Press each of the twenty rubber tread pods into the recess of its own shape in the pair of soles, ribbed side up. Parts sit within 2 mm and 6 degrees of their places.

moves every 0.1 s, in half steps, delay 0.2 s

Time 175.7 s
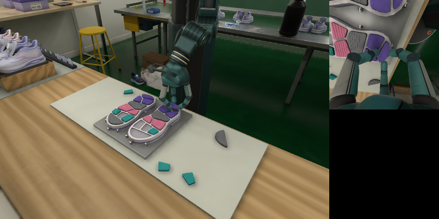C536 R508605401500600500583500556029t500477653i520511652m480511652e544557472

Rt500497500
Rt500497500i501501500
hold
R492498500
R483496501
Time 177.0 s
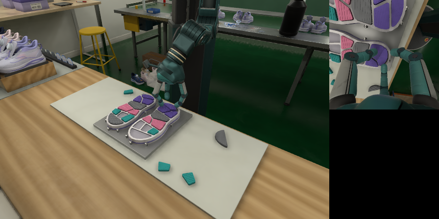C536 R502603404491599504582505557043t500473653i522513652m469518655e544557472

Rm503498499
hold
hold
hold
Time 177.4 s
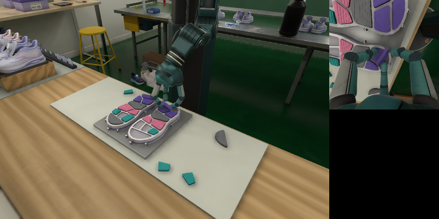C536 R501605404490599505582506557037t500473653i523513652m476514652e544557473

R498496499
R498490499
R500486500
R502484499501500498500t500497500i503501500m498501500
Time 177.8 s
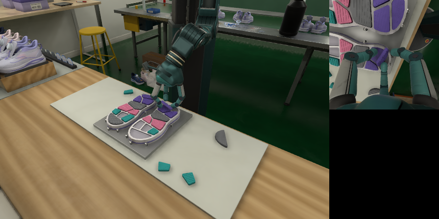C536 R501605404490599505582506557037t500473653i523513652m477513652e544557473

R506484495495500488500t500496500i504502501m496503501
R506484494491500481500
R504490495492500485500t500498500m497502500
R501494498
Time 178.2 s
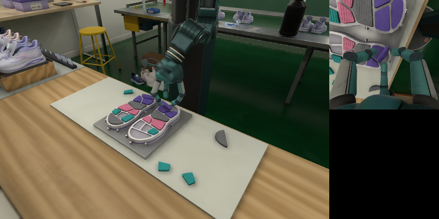C536 R501602403493600503582504556041t500471653i525514652m476514652e544557472

hold
hold
R505508510
R509514519
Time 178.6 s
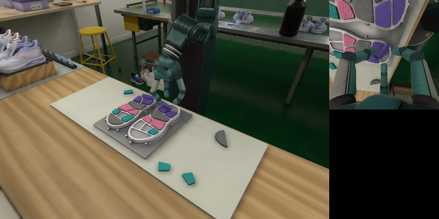C536 R502600403500600500583500556045t500469653i527515653m473516652e543557472

R511516518
R514512510
R515512505
R516510501
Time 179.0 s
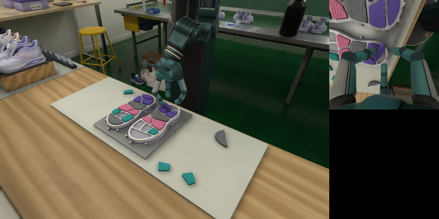C536 R503603405500600500583500556046t500469653i527515653m473516652e545557475

R515506500
R513504500
R508502500
R504500501501500498500
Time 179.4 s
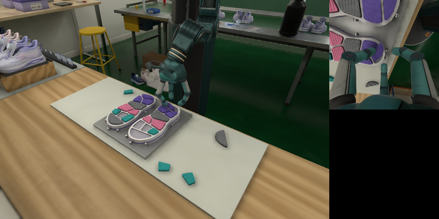C536 R506605406499600500583501556046t500468653i527515653m473516652e546557477

R502500501
hold
hold
R500498500
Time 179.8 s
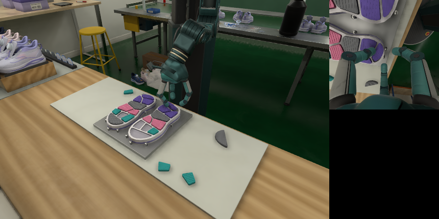C536 R508605406500600500583500556046t500468653i527515653m473516652e546557477

R498492499t500501499
R490488497498502499500
R468486494487508500500
R445488494479514500500
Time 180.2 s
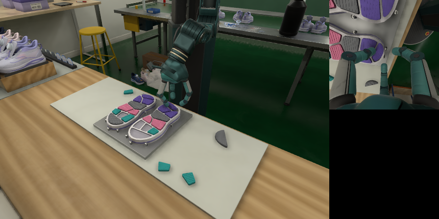C536 R508604406500600500583500556046t500468653i527515653m473516652e546557477

R442498493479518500500
R454506488483518501500t500500501
R474510488489512501500
R492508493
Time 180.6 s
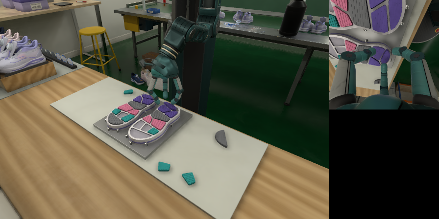C536 R499602404500599489587505549045t500469652i527515653m473516652e546557476

hold
hold
R502500501
hold
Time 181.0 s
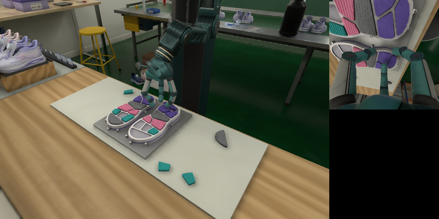C536 R495604403499599484590508544045t500469653i527515653m473516652e545557476

R501500498
R502500494
R503500490
R507500490
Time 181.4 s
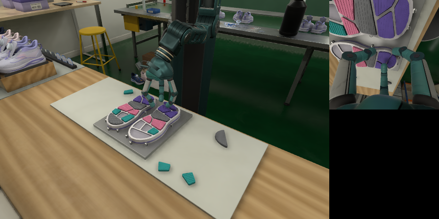C536 R495604402499599484590508544045t500469653i527515653m473516652e545557476

R509500490
R511502493
R511502493
R510500495
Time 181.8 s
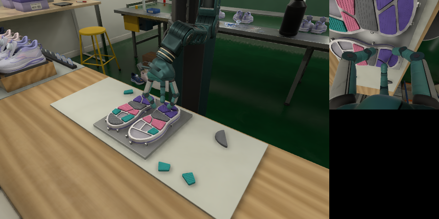C536 R497604400499599484590508544045t500469653i527515653m473516652e545557475

R508498494
hold
hold
hold
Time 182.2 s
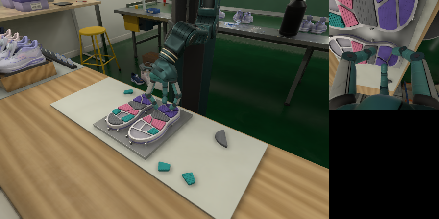C536 R499604399499599484590508544045t500469653i527515653m473516652e545557475

R499496502
R499490502
R503488497502500501500
R512490489504500499500
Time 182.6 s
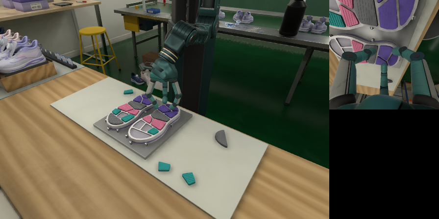C536 R499603399499599484590508544045t500469653i527515653m473516652e545557474

R530498476506500500500
R545508470506500500500
R534516477504500499500
R514518490
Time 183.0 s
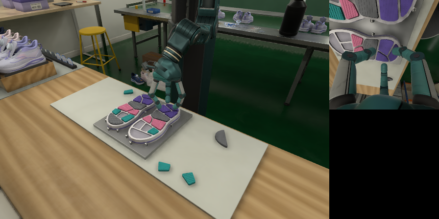C536 R503602396499599487590507544045t500469653i527515653m473516652e544557472

R500512500
R499506502
hold
Ri502501500
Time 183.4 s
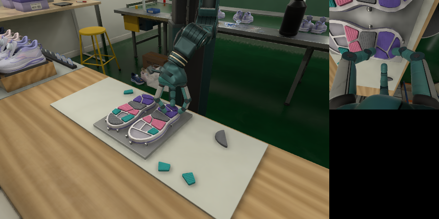C536 R506604394499599489590506544045t500469653i526515652m473516652e543557470

Ri503502501
R500492500
R498478499498504501500t500504500i500500501m502499500
R494476506489518503500i496498500m504498500
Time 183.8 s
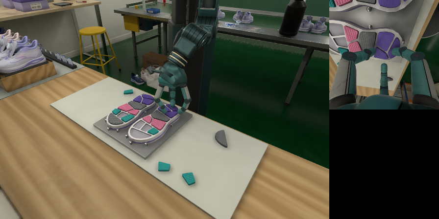C536 R506604394499599489590506544045t500469653i526515652m473516652e543557470

R489480515477540506500
R484484526470566501500t500506498i493496498m507496498
R476484530465584498500t500501500i499499500m501499500
R471486533465596491500
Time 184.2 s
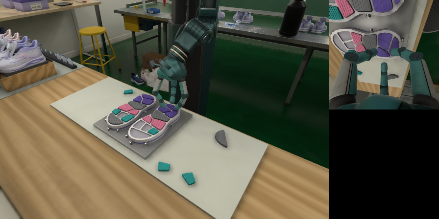C536 R504600396494598479596511525038t500473653i524514652m476514652e544557473

R470486535464600487500
R470488535464598483500t500499500
R470488535462598480500
R470490535459596477500
